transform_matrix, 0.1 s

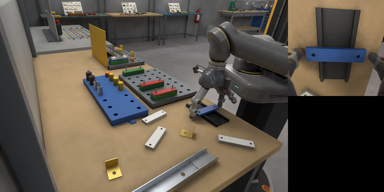R 330 174 888, -2 -1 -100, -92 -39 2, 135, tips 0 -80 176, 30 125 157, 0 78 179, -30 125 157. Base. Camera 677 758 1282, -12 -87 -48, -99 12 3
matrix: 0.392 -0.920 -0.020 0.330 -0.920 -0.392 -0.007 0.174 -0.001 0.022 -1.000 0.888; gripper: 0.135; thumb: 0.000 -0.080 0.176; index: 0.030 0.125 0.157; middle: 0.000 0.078 0.179; ring: -0.030 0.125 0.157
base: 0.000 0.000 0.000

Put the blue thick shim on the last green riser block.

matrix: 0.392 -0.920 -0.020 0.330 -0.920 -0.392 -0.007 0.173 -0.001 0.021 -1.000 0.889; gripper: 0.125; thumb: 0.000 -0.072 0.176; middle: 0.000 0.071 0.179
